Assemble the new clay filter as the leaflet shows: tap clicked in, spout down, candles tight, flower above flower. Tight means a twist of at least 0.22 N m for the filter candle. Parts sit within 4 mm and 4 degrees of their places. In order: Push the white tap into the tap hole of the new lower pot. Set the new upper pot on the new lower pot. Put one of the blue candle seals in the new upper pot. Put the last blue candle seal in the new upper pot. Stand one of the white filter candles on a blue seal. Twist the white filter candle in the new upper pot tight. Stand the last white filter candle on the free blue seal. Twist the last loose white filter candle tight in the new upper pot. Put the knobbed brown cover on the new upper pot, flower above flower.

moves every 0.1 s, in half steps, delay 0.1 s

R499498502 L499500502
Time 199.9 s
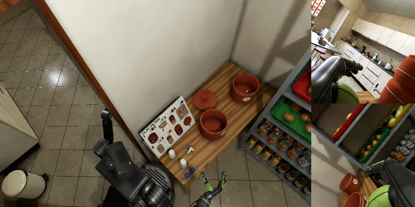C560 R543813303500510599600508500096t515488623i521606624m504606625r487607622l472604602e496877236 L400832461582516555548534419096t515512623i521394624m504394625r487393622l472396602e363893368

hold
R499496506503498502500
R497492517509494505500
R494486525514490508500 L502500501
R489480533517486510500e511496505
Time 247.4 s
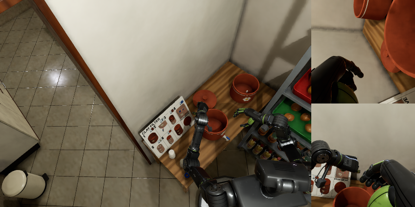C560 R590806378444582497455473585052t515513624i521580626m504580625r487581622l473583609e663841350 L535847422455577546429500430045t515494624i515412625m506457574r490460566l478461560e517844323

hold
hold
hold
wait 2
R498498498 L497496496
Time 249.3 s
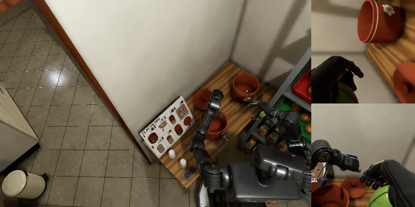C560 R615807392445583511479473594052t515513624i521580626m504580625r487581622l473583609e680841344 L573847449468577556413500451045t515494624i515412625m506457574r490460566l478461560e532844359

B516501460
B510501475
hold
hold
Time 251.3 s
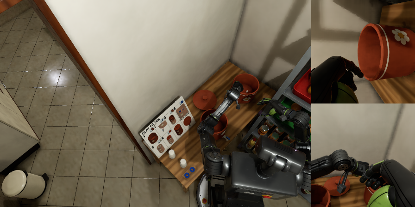C560 R626807394446583517489473596052t515513624i521580626m504580625r487581622l473583609e684841342 L607857464474577559408499460045t515494624i515412625m506457574r490460566l478461560e545836376

L539520517
L518508508
hold
hold
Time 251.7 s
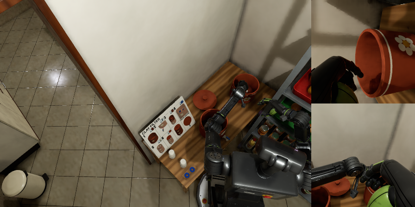C560 R627807394446582517489473596052t515513624i521580626m504580625r487581622l473583609e684841342 L616862469475576559408500461045t515494624i515412625m506457574r490460566l478461560e555832377

hold
hold
Lt500502501i501496501m500500507r500501502
Lt500508501i503491501m499492527r500501519l501503508
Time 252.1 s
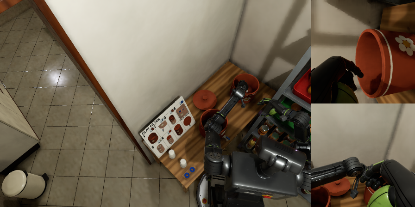C560 R626807394446582517489473596052t515513624i521580626m504580625r487581622l473583609e684841342 L616862469475576559408500461046t515495624i515411626m506457576r490460566l478461560e555833377

Lt500514500i505488500m498467545r498486543l500497531
Lt500515498i505489499m498444542r497446552l496469547
Li503491498m499450523r497433535l491439535
Lm500470507r500448512l491443514
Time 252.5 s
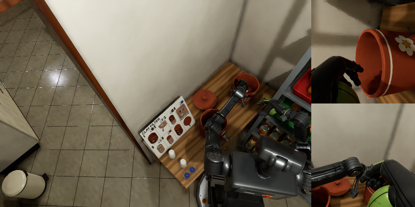C560 R626807394446582517489473596052t515513624i521580626m504580625r487581622l473583609e684841342 L616862469475576559408500461093t515510623i521397625m504408626r487417623l473434608e555833377

Lm500485500r501480499l499465496
Lr501493499l501486494
hold
hold
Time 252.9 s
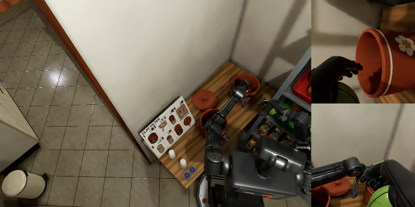C560 R626806394446582517489473596052t515513624i521580626m504580625r487581622l473583609e684841342 L616862469475576559408500461096t515512623i521394624m504394626r488394622l472397603e555833377

hold
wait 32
L497510502500502500500t500483501i500512501m500512499r500512500l500509504
L494526506
L493536508500502500500t500485501i500513500m500511500r500511500l500507504
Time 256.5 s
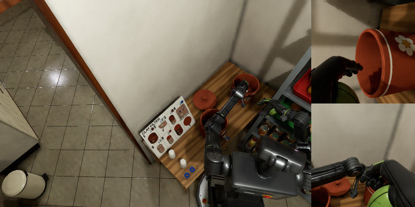C560 R626806394446582517489473596052t515513624i521580626m504580625r487581622l473583609e684841342 L616863469475576560408500462096t515509624i521397625m504396626r488395622l472398603e555833377

L493542508500504500500t500487500i500511500m500513500r500511500l500508503
L495544507t500493500i500512500m500513500r500512500l500513503
L496540505t500494500i500505500m500512500r499511500l501511502
L497530502t500497500i500505500m500505500r499505500
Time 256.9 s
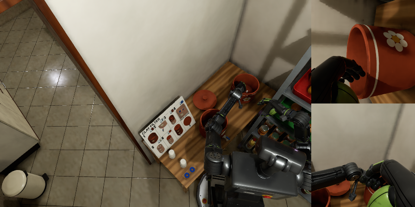C560 R626807394446582517489473596052t515513624i521580626m504580625r487581622l473583609e684841342 L615874472476577560407500463058t515489624i521416625m504416625r488414622l472414609e557833377

L496522500t500497500i500502500m500500501r500504500
L497510499t501487499i500508500m500501500
Lt500496500i500502500m500502500
Lt500502500m500502500
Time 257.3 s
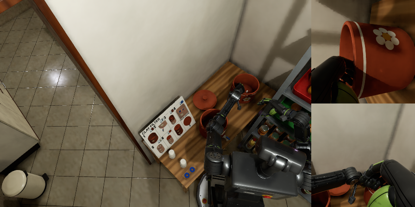C560 R626806394446582517489473596052t515513624i521580626m504580625r487581622l473583609e684841342 L615878472476576560407500464046t515481624i521422625m504419625r488419622l473417609e558833376

Lt500498501i500505500m500505500r500505500l500505500
Lt500497500i500505500m500505500
Lt500496500i500505500m500505500r500505500
Lt500496500i500505500m500505500r500505500l500504500
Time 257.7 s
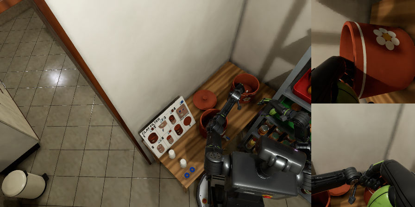C560 R626806394446582517489473596052t515513624i521580626m504580625r487581622l473583609e684841342 L615878472476576560407500464040t515480624i521426625m504424625r488424622l473421609e558833376

Li500505500m500505500r500505500l500504500
Lt500496500i500505500m500505500r500505500l500505500
Lt500496500i500505500m500505500r500505500l500505500
Lt500496500i500505500m500505500r500505500l500505500
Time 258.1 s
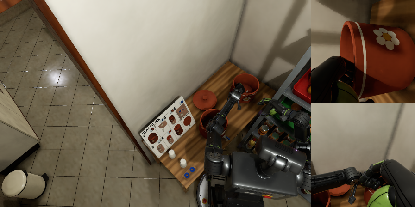C560 R626807394446582517489473596052t515513624i521580626m504580625r487581622l473583609e684841342 L615878472476576560407500464032t515477625i521431625m504429625r488429622l473425609e558833376

Lt500496500i500505500m500505500r500505500l500505500
Lt500495500i500506500m500505500r500505500l500505500
Lt500495500i500506500m500505500r500506500l500505500
L498498497t500495500i500506500m500505500r500506500l500505500
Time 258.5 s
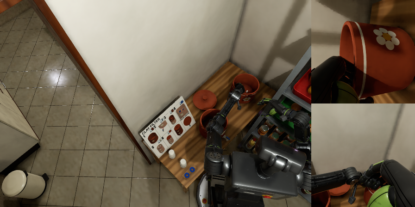C560 R626807394446582517489473596052t515513624i521580626m504580625r487581622l473583609e684841342 L615878472476576560407500464019t516471625i521438626m504436625r488436622l473433609e558833376

Lt499495500i500506500m500505500r500506500l500505500
Lt499495500i500506500m500505500r500506500l500505500
Lt500495500i500501500m500505500r500501499l500505500
Lt500495500i500500499m500506500l500505500
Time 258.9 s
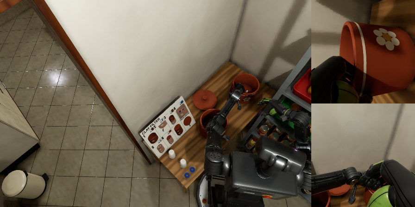C560 R627807394446582517489473596052t515513624i521580626m504580625r487581622l473583609e684841342 L615878472477576560407500464008t515465625i521443626m504442626r488441623l472439609e558833376

L496498498t500498499i500504498m500501499r500502499l500508500
L501492502498500504500t501486495i500512497m500504498r500502499l500507500
L504486500496498509500t503474488i499518493m500507495r500503499
L497484483498492505500t504466483i498521491m501510495r500504498
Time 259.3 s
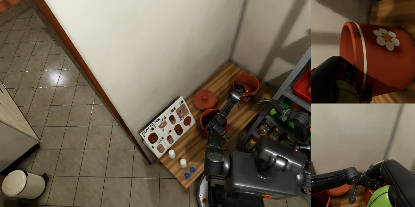C560 R626806394446582517489473596052t515513624i521580626m504580625r487581622l473583609e684841342 L615877473474577559407497463005t516464625i521444626m504443626r488442621l472447609e560831377

L488486463500484500500i498521490
L479488450500480500500i497522490m501510495l500501500
L477488447501478502500i495523489
L477488447503478501500t501469484i497525489r501503499
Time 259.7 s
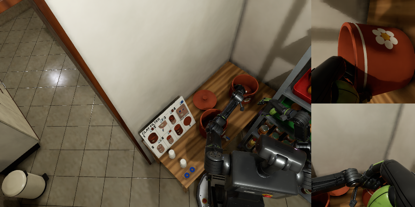C560 R627807394446582517489473596052t515513624i521580626m504580625r487581622l473583609e684841342 L613877466467577554412495453003t517461624i523443627m505443625r487442621l472448609e555839372

L481488446502478499500m500511495
L482488448500478500500
L485488449500478500500
L487488448503478501500t500471485i499527488
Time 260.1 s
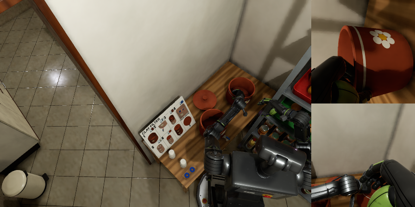C560 R627807394446582517489473596052t515513624i521580626m504580625r487581622l473583609e684841342 L609877456459577549419495441003t517460623i520442627m505443626r488442621l472449609e553845368

L490488446503480501500
L492488445500480500500
L495490443500480500500
L500490443503480501500
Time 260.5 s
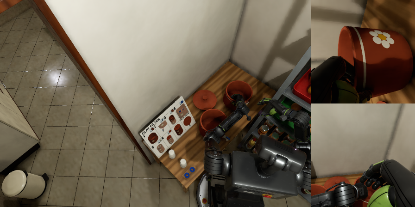C560 R626807394446582517489473596052t515513624i521580626m504580625r487581622l473583609e684841342 L606877444451577541431495427003t518460623i521442627m505443626r488443621l472449609e554851361

L501490442503480501500
L504490442500480500500t498471485i498527487m500511494r500502500
L503490445502482499500e513510483
L500498459506490499500
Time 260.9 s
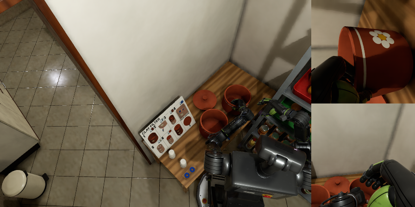C560 R626807394446582517489473596052t515513624i521580626m504580625r487581622l473583609e684841342 L606877433445577532444495417003t518460623i521442627m505443625r488443621l472449609e557854356

L497504474510498497500
L497504483505502497500i498525489r500503499
L498504488
hold
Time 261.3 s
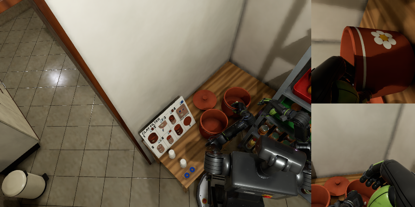C560 R626806394446582517489473596052t515513624i521580626m504580625r487581622l473583609e684841342 L605877429445577534447500415003t517461623i521442627m504443625r488442622l472449609e555856354

Lt498471485i498526487
Lt498478490i499520492m500509496r500503499
Lt499492498i500507498m500503499r500501500
Lt500501500i499499500m500499500r500499500l500499500
Lt500502500i498496500m500496500r500496500l500496500
